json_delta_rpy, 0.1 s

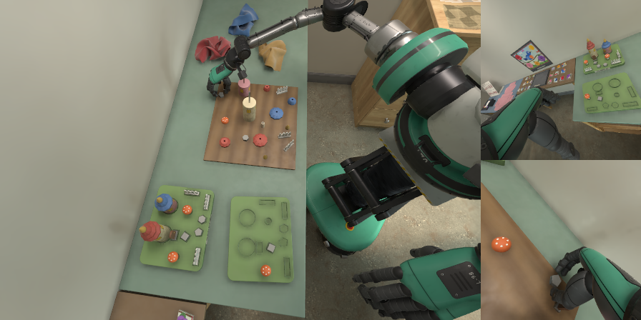R 503 -605 31, 0 0 -100, 97 -22 0, 31, tips 15 24 124, 23 70 125, 6 70 125, -10 40 66, -21 39 60. L 438 152 361, 0 0 -100, -100 0 0, 96, tips 15 12 123, 21 -106 124, 4 -106 125, -13 -107 122, -28 -104 102. Base. Camera 655 30 797, -12 -37 -92, -92 39 -3

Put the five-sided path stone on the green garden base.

{"right": {"position": {"x": -0.5, "y": -0.4, "z": -1.2}, "grip": 0.24, "thumb": {"thumb_x": 0.0, "thumb_y": 2.0, "thumb_z": 0.0}, "index": {"index_x": 0.0, "index_y": -2.0, "index_z": 0.0}, "middle": {"middle_x": 0.0, "middle_y": -2.0, "middle_z": 0.0}}}
